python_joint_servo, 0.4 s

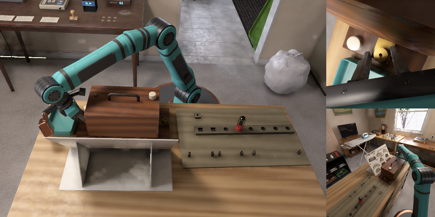R joints 54 23 76 4 107 9, 496 -579 49, -21 40 -89, 89 45 0, 40. Camera 1329 -367 954, -68 11 -72, 11 99 5
arm.servo_j([0.947, 0.395, 1.327, 0.069, 1.876, 0.157])
arm.gripper.move(0.040)

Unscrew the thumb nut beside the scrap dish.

arm.servo_j([1.057, 0.282, 1.490, 0.423, 1.577, 1.092])
arm.gripper.move(0.037)
